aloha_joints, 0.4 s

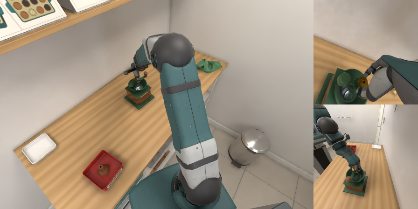R joints 1 37 94 12 0, 701 -1 180, 1 0 -100, 100 -2 1, 17, tips 15 25 124, 17 69 125, 6 45 66. Torso joints 737. Camera 10 145 803, 58 -23 -78, -37 -93 0
[0.025, 0.640, 1.643, 0.207, -0.001, 0.18, 0.015, 0.025, 0.124, 0.017, 0.069, 0.125, 0.006, 0.045, 0.066, 0.737]

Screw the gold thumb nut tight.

[0.025, 0.640, 1.642, 0.207, -0.001, 0.04, 0.000, 0.034, 0.124, 0.032, 0.059, 0.125, 0.006, 0.045, 0.069, 0.737]
